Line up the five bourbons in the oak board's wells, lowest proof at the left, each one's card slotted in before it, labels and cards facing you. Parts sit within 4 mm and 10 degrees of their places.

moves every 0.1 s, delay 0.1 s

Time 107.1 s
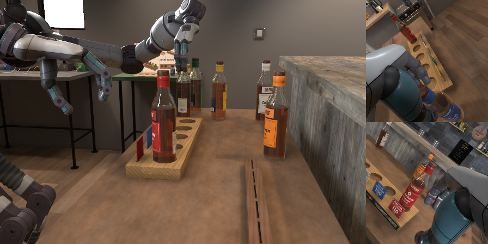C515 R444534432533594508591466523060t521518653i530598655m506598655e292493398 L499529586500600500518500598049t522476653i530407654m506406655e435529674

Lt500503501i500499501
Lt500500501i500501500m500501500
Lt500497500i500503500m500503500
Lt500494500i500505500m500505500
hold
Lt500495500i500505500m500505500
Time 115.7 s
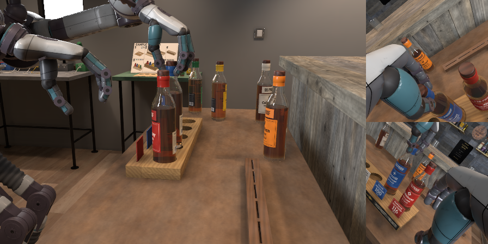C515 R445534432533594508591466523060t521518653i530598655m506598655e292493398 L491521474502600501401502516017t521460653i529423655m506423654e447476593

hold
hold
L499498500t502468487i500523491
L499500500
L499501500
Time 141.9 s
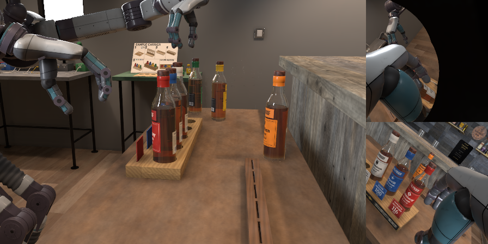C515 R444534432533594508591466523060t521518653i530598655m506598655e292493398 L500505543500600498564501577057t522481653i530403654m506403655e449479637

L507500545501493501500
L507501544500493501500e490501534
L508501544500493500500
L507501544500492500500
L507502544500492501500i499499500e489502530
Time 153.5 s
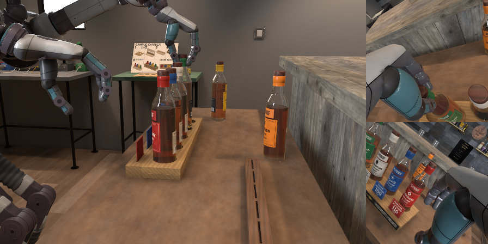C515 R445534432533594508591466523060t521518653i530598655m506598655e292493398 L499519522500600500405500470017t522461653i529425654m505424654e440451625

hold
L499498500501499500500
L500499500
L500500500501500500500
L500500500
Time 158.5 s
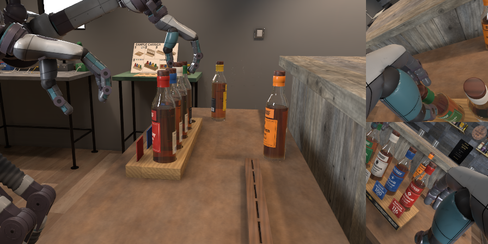C515 R444534432533594508591466523060t521518653i530598655m506598655e292493398 L499525522500600502405501469045t521474653i529409654m506409655e442454623

hold
Li500497500
hold
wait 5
L501500500
hold
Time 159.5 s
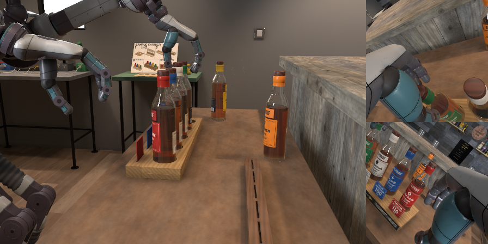C515 R444534432533594508591466523060t521518653i530598655m506598655e292493398 L499525522500600502405501469060t522482653i530402654m506401655e442454623

hold
hold
L500497500
L499494500
L499489500
L500486500
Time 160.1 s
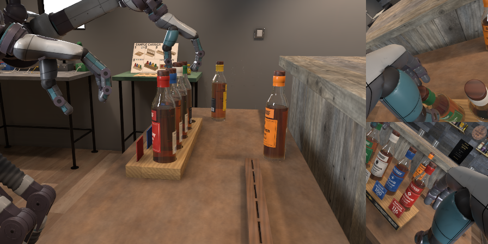C515 R444534432533594508591466523060t521518653i530598655m506598655e292493398 L499523522500600502405501469060t522482653i530402654m506401655e442454623

L501481499
L501478499e494489500
L500472500
L500469502500502500500
L503473507500507500500
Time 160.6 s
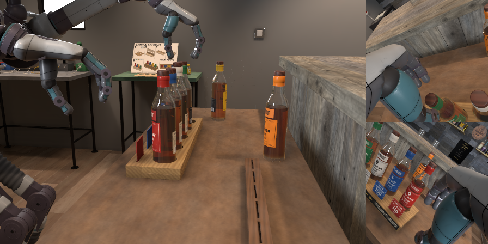C515 R444534432533594508591466523060t521518653i530598655m506598655e292493398 L499511522500600502405501470060t522482653i530402654m506401655e440449623

L507483513500512500500e496496523
L509493517499516501500
L510498518499517501500
L510502518500518500500
L510501517500518500500e498511531
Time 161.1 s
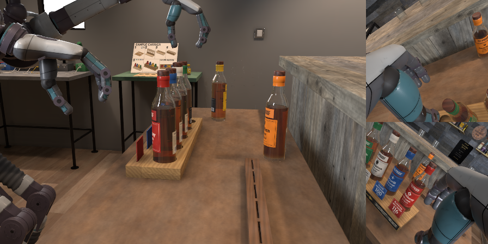C515 R444534432533594508591466523060t521518653i530598655m506598655e292493398 L503505529500600502400500495060t522482653i530402654m506401655e438449635

L510501516499518500500
L509500517499517500500
L510500518499517500500
L510501518499518501500e498514526
L510502518499518501500
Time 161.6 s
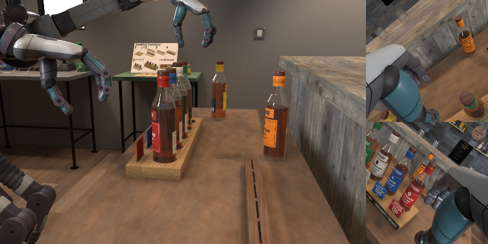C515 R444534432533594508591466523060t521518653i530598655m506598655e292493398 L509505538501600502404500527060t522482653i530402654m506401655e438456650

L510501517500517500500
L510502517500517500500
L510501518499517500500
L510500517499518501500
L509501517500518501500e500516512
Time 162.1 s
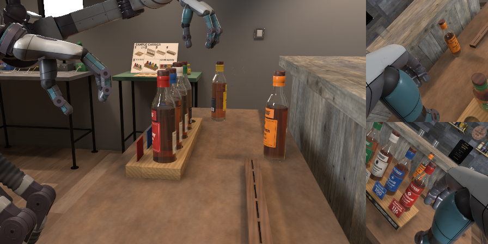C515 R444534432533594508591466523060t521518653i530598655m506598655e292493398 L514505547501600501418500557060t522482653i530402654m506401655e437465661

L509501516500517501500
L509501517500517500500
L510501517499518500500
L511502517499518501500
L511503517500517501500e504513499
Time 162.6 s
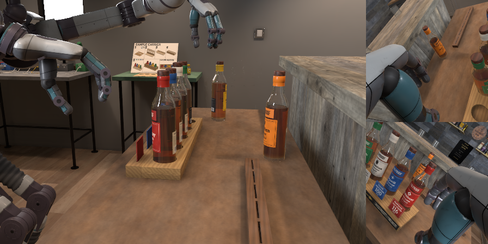C515 R444534432533594508591466523060t521518653i530598655m506598655e292493398 L519506556501600500441500581060t522482653i530402654m506401655e438474667

L510503517500517501500
L509501517500517500500
L509500517500518500500
L509501517501518500500
L510501516501517501500
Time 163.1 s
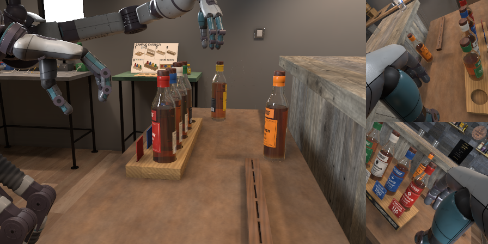C515 R444534432533594508591466523060t521518653i530598655m506598655e292494398 L524507565501600500470500595060t522482653i530402654m506401655e440482666

L511502516501517501500e507504485
L511501517500518501500
L510502517500518500500
L510503516501517500500
L510502516501517500500
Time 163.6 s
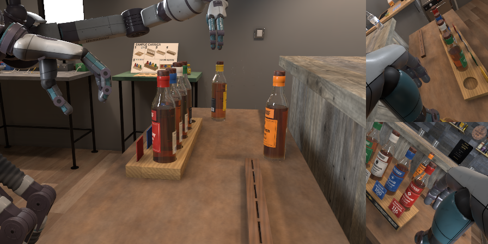C515 R444534432533594508591466523060t521518653i530598655m506598655e292494398 L529507575501600499503501600060t522482653i530402654m506401655e444486658

L509501515501516501500
L508501514501515501500e507493474
L507502513502513500500
L506508510502510500500
L504516507501508500500
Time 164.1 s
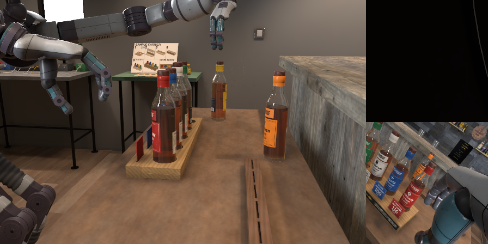C515 R444534432533594508591466523060t521518653i530598655m506598655e292492398 L534508582500600499530501595060t522482653i530402654m506401655e448484647

L503517504501505500500
L501515501
L500512500
L500507500
L500503500
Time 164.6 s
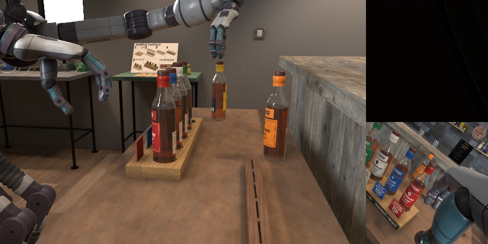C515 R444534432533594508591466523060t521518653i530598655m506598655e292493398 L535516584500600500536500593060t522482653i530402654m506401655e449488644

hold
hold
L500503500
L499505500t500499500
L499509501i500501500m500501500
L500512501t500498500i500502500m500502500
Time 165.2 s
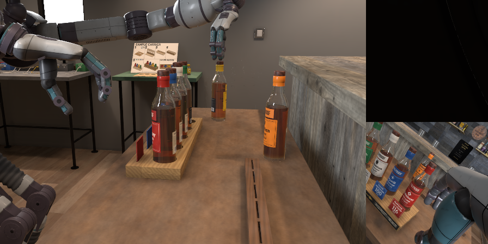C515 R444534432533594508591466523060t521518653i530598655m506598655e292493398 L535518584500600500536500593060t522482653i530402654m506401655e449489645

L501517501t500496500m500501500
L501519500t500490499i500506499m500503499e500507505
L501518500t500498500i500502500m500503500
L500514501t500497500i500504500m500505500
L500508500m500504501
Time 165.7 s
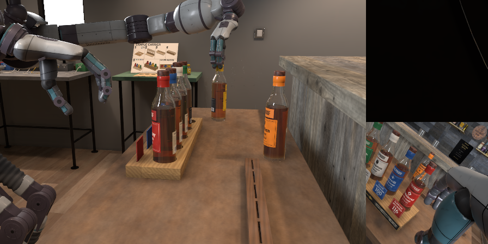C515 R444534432533594508591466523060t521518653i530598655m506598655e292494398 L535527584500600501536500593049t522475652i530407654m506404654e449494647

L500506500t500493500i500505500m500502500
L500503499t500501500i500500501m500501500
Lt500497500i500503500m500503499
Lt500501500i500501500m500502500
Lt500497501i500505500m500505500
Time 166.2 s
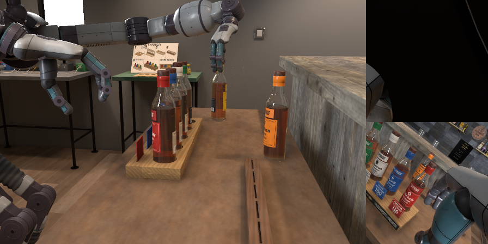C515 R444534432533594508591466523060t521518653i530598655m506598655e292494398 L535529584500600500535500594045t522474653i530409655m506408654e449495648

Lt500497500i500505500m500504500
Lt500496500i500505500m500505500
Lt500495500i500506500m500505500
Li500505500m500505500
Lt500496500i500505500m500505500
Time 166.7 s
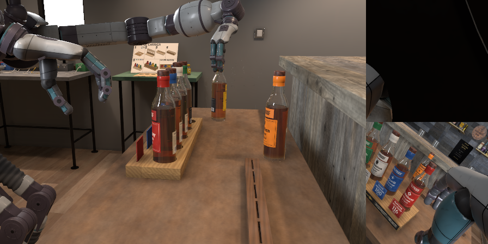C515 R444534432533594508591466523060t521518653i530598655m506598655e292494398 L535529584500600500535500593034t522470653i530416655m506415654e449495648

Lt499496500i500506500m500505500
Lt499496500i500505500m500505500
Lt500496500i500501500m500505500
Lt500501500m500505500
Lt500499500i500502500m500501500
